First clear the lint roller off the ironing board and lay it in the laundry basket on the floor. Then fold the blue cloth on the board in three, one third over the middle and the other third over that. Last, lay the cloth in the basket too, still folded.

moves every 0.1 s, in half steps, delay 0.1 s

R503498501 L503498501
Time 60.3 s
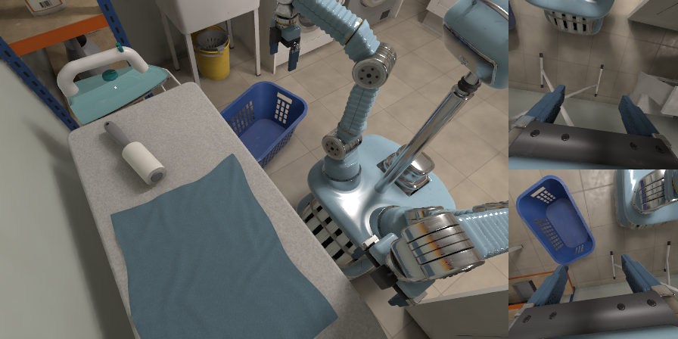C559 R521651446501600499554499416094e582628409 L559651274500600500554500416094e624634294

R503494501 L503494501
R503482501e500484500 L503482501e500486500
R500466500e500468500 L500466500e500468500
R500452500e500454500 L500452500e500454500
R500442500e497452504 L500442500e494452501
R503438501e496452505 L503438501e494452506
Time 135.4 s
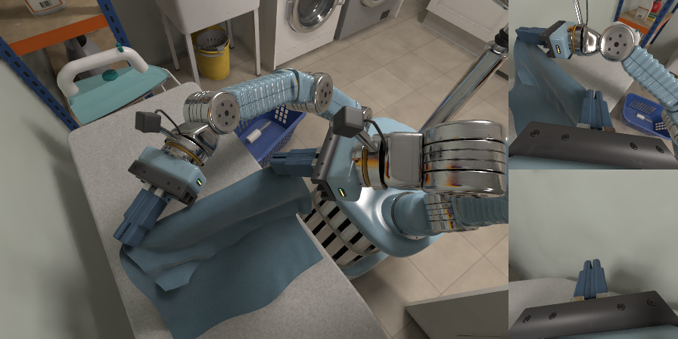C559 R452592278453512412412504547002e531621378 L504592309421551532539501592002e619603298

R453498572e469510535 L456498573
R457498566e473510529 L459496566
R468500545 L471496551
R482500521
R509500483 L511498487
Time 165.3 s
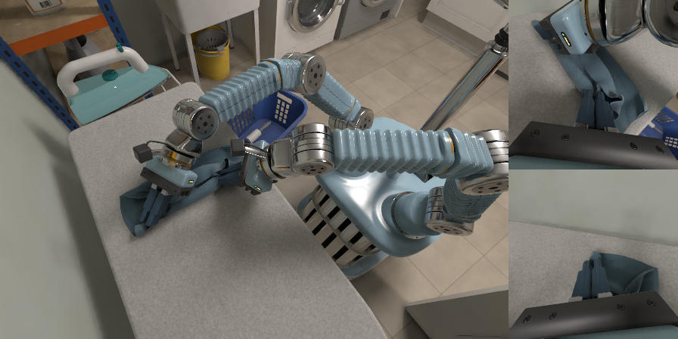C559 R442634298455552428415497552006e527619391 L479634323427567514517497598007e601606314

L497502504
hold
R497506504502500499500 L499502503500500500495
hold
hold
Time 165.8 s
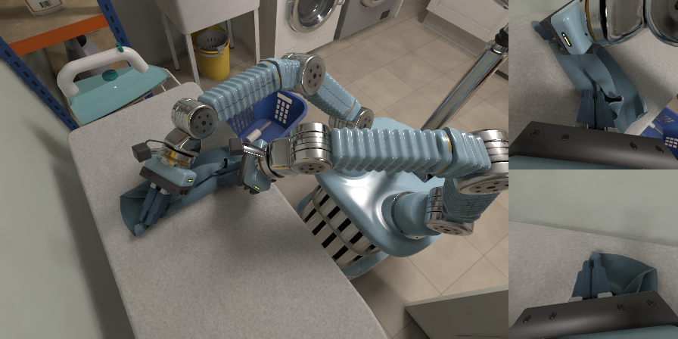C559 R442634299455552427414498551006e527619392 L478634323427567514517498599007e601606314

hold
hold
hold
hold
hold
hold
hold
L499502503
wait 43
R498494501498502501500 L501492502500504504500
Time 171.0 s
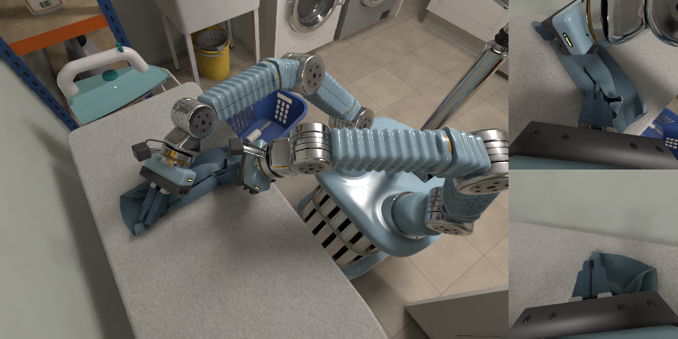C559 R442634299455552427414498551006e527619392 L478634323427567514517498599003e601606314

R499482503493502504500 L501478502501506511500
R499462507491500508500 L498460505502508512500
R500444512491500508495 L497444511503506514500
R493432520490500506500 L492432518503506514500
R487430526490500506500 L489426525503508514500
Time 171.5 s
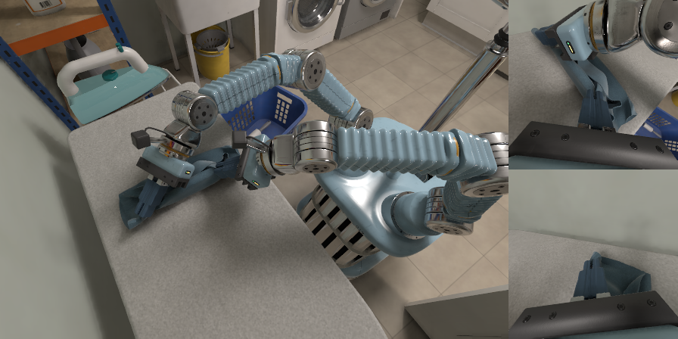C559 R441625301453544424415498552003e528618394 L477625325422559519522497597003e602605313

R480428534488500507500 L482426533503508514500
R479432537488500507500 L478430538503508514500
R479436540488500507500 L477436540503506514500
R478440538489500509500 L480440539505506513500
R483448530491500508500 L485448534505506513500
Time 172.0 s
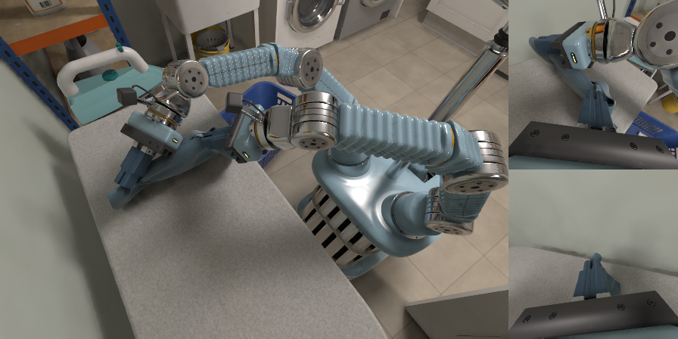C559 R435610310450534420415498552003e526619397 L472609334417550526528497596003e595608316

R488458523490500506500 L489456525505508513500
R494472515493500504500 L493472513
hold
hold
hold
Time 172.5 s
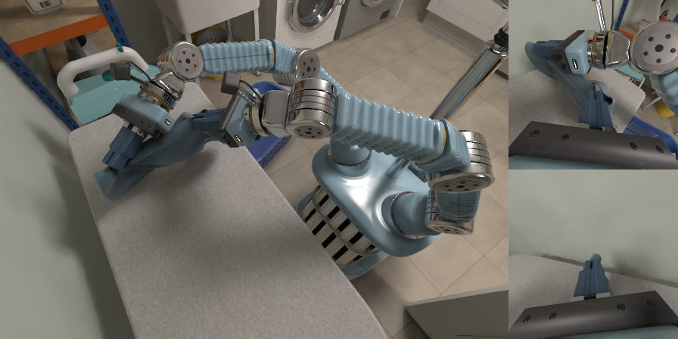C559 R433604314449529419415498552003e525619398 L470603337415544530532497595003e593610317

hold
hold
hold
L504498500
hold
